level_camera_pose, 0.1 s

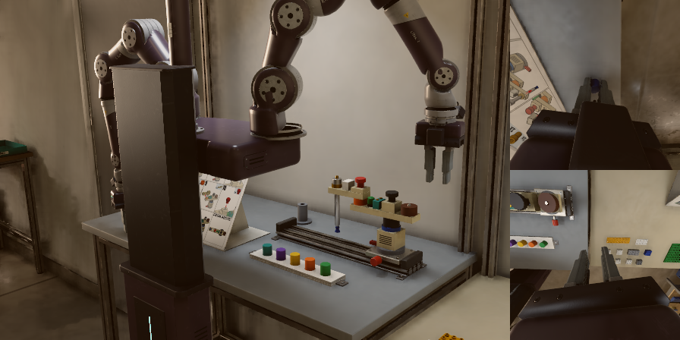R 393 340 1244, 0 100 0, 85 0 -53, 25. L -410 604 1728, 0 100 0, -90 0 -43, 17. Base. Camera 623, -1 24 97, 100 3 0
R598585561500600500585500447025 L398651682500600500410500457017 B500500500

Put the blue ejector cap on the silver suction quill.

L398650682500600500410500457000
